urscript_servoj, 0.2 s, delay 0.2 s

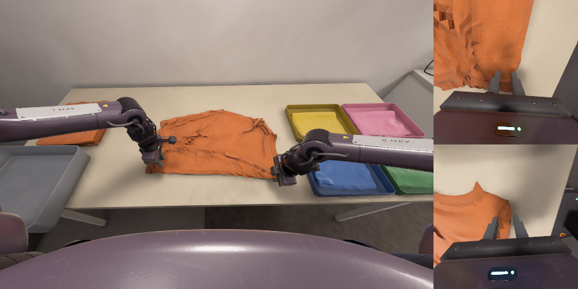R joints 93 62 -124 121 -53 -24 48, 395 -258 34, 21 2 -98, -98 -6 -21, 33. L joints 95 49 -119 102 -64 -2 52, 452 235 61, 0 0 -100, -100 0 0, 22. Torso joints 752. Base. Head 0 55. Camera 125 -16 656, 57 1 -82, 0 -100 -1
servoj([1.6178, 1.0799, -2.1706, 2.1050, -0.9284, -0.4214, 0.8402]) # right
rq_move(179) # right
servoj([1.6567, 0.8635, -2.0720, 1.7861, -1.1199, -0.0309, 0.9025]) # left
rq_move(203) # left
set_torso([0.752])
set_base([0.000, 0.000, 0.0000])
set_head([-0.0004, 0.9607])

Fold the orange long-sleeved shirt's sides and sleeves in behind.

servoj([1.5535, 1.0718, -2.1525, 2.0677, -0.8890, -0.4424, 0.8042]) # right
servoj([1.6598, 0.8652, -2.0705, 1.7897, -1.1232, -0.0304, 0.9049]) # left
set_torso([0.751])
set_base([0.000, 0.000, 0.0001])
